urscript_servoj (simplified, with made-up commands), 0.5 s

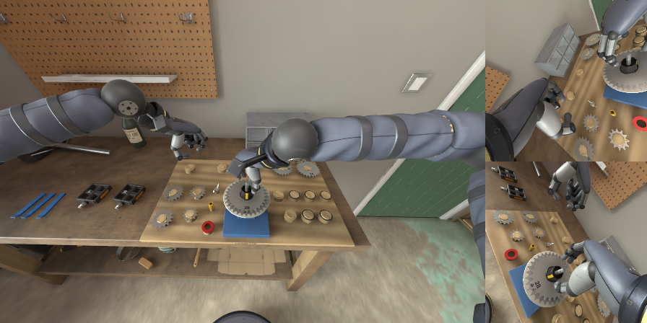R joints 107 32 -94 124 -109 67 -115, 442 0 199, 2 1 -100, 82 57 2, 50, tips 15 13 125, 24 78 125, 6 78 125, -10 41 64, -21 40 57. L joints 107 57 -93 111 93 -61 17, 523 170 226, 0 0 -100, -76 64 0, 16, tips 17 -25 106, 17 -69 108, 6 -44 75, -10 -40 66, -22 -39 60. Torso joints 702. Base. Camera 134 3 542, 75 3 -66, 3 -100 0
right: servoj([1.8635, 0.5611, -1.6326, 2.1694, -1.9095, 1.1753, -2.0112])
right: rq_move(123)
right: set_thumb([0.015, 0.013, 0.125])
right: set_index([0.024, 0.078, 0.125])
right: set_middle([0.006, 0.078, 0.125])
right: set_ring([-0.010, 0.041, 0.064])
right: set_little([-0.021, 0.040, 0.057])
left: servoj([1.8700, 0.9869, -1.6278, 1.9369, 1.6198, -1.0685, 0.2933])
left: rq_move(212)
left: set_thumb([0.017, -0.025, 0.106])
left: set_index([0.017, -0.069, 0.108])
left: set_middle([0.006, -0.044, 0.075])
left: set_ring([-0.010, -0.040, 0.066])
left: set_little([-0.022, -0.039, 0.060])
set_torso([0.702])
set_base([0.000, 0.000, 0.0000])

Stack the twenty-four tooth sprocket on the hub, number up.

right: servoj([1.9045, 0.5604, -1.5919, 2.1464, -1.8308, 1.1994, -2.0485])
right: set_thumb([0.015, 0.014, 0.125])
right: set_index([0.024, 0.079, 0.125])
right: set_middle([0.006, 0.079, 0.125])
right: set_ring([-0.010, 0.040, 0.065])
right: set_little([-0.021, 0.039, 0.059])
left: rq_move(213)
left: set_index([0.017, -0.068, 0.108])
left: set_ring([-0.011, -0.040, 0.066])
left: set_little([-0.021, -0.039, 0.060])
set_base([0.000, 0.000, -0.0001])
